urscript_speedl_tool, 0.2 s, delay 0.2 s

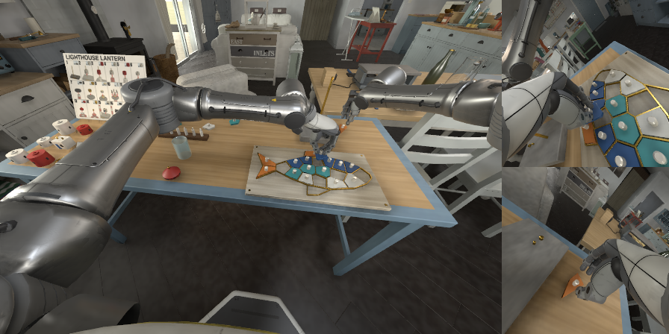R 440 395 696, 0 100 6, 15 -6 99, 34, tips 14 26 134, 26 76 135, 6 76 135, -11 44 71. L 246 380 455, 15 98 9, -99 15 2, 1, tips 17 -41 134, 26 -61 136, 7 -55 134, -11 -47 60. Base. Head 7 45. Camera 441, 0 72 70, 100 0 0

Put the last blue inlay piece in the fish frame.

speedl(in_tool([-0.001, -0.004, 0.008, -0.02, -0.01, 0.02]), a=5) # right
rq_move(170) # right
set_thumb([0.000, 0.000, 0.000]) # right
set_index([0.000, 0.000, 0.000]) # right
set_middle([0.000, 0.000, 0.000]) # right
set_ring([0.000, 0.000, 0.000]) # right
speedl(in_tool([0.004, 0.001, 0.025, 0.00, 0.00, 0.00]), a=5) # left
rq_move(255) # left
set_thumb([0.000, 0.000, 0.000]) # left
set_index([0.000, 0.000, 0.000]) # left
set_middle([0.000, 0.000, 0.000]) # left
set_ring([0.000, 0.000, 0.000]) # left
set_base([0.000, 0.000, 0.00])
set_head([0.00, 0.00])
